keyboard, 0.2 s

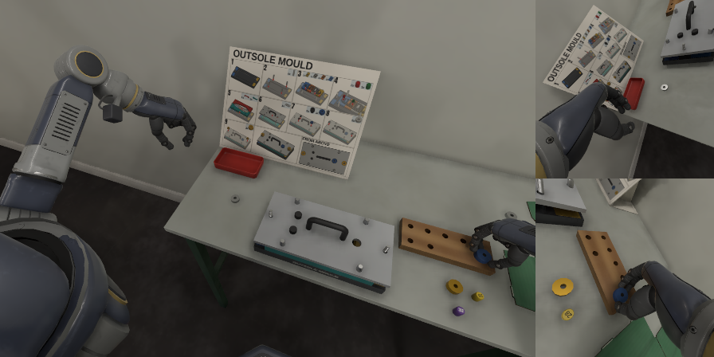R 494 572 252, 0 100 0, -31 0 95, 25, tips 15 25 124, 24 66 126, 6 65 125, -10 41 57, -21 41 52. L -222 444 485, 0 100 0, -91 0 -42, 24, tips 15 -27 125, 23 -66 125, 7 -66 125, -10 -40 66, -21 -39 59. Base. Camera 607, 0 77 64, 100 0 0

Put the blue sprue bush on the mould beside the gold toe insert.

R> r2 x15 ring -1 1 -1 little -1 1 -1
